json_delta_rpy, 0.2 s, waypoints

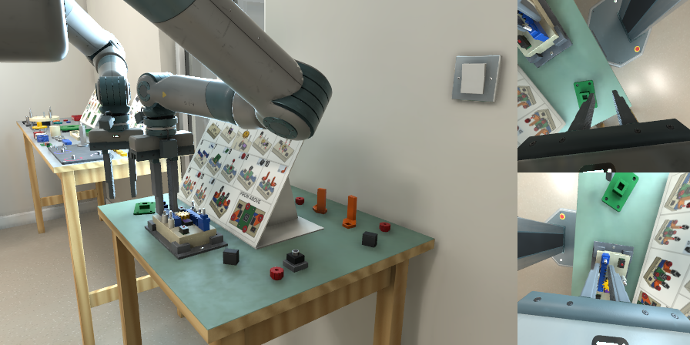R 311 21 62, 0 0 -100, 100 0 0, 21. L 271 222 51, 0 0 -100, -93 38 0, 42. Base. Camera -1 -801 367, 55 80 -25, 83 -56 0

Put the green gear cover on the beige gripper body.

{"right": {"position": {"x": 0.7, "y": -1.3, "z": 19.3}, "rotation": {"roll": -0.1, "pitch": 0.1, "yaw": 0.5}}, "left": {"position": {"x": 0.0, "y": -0.1, "z": 0.0}}, "base": {"forward": 0.1, "left": -0.1, "turn_left": 0.0}}
